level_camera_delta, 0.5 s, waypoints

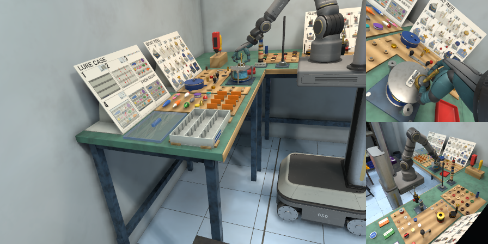R 278 330 1400, -8 98 -19, -92 0 40, 21, tips 13 16 91, 14 62 92, 5 36 59. Base. Camera 1223, -5 42 91, 99 11 0

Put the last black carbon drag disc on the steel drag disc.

R493462505500496500504t500496500i499504500m500500503 B500500500
